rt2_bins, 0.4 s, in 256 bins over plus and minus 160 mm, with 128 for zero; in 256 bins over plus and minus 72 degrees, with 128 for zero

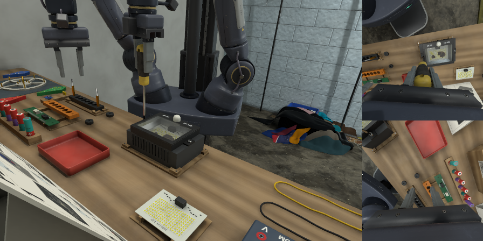R 424 -229 972, 0 0 -100, 72 -70 -1, 39. L 430 5 1019, 0 0 -100, 56 83 0, 33. Base. Camera 978 285 1163, -86 -27 -43, -32 94 5

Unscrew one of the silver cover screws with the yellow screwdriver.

0 128 128 128 128 128 128 164 128 128 132 128 128 56 255 128 128 128
